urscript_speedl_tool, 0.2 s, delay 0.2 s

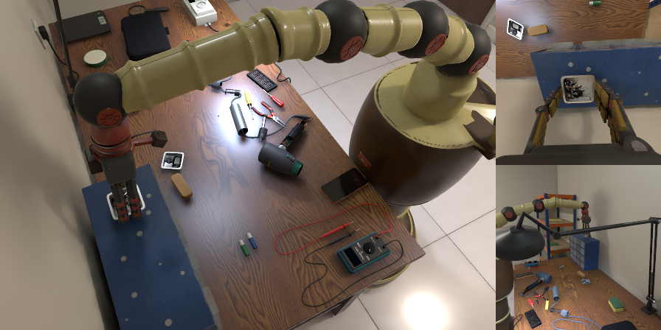R -251 676 375, -14 99 -7, 44 0 -90, 66. Camera 1020, 1 82 57, 100 -1 0

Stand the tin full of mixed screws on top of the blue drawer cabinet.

speedl(in_tool([0.002, 0.000, 0.023, 0.00, 0.00, 0.00]), a=5)
rq_move(145)
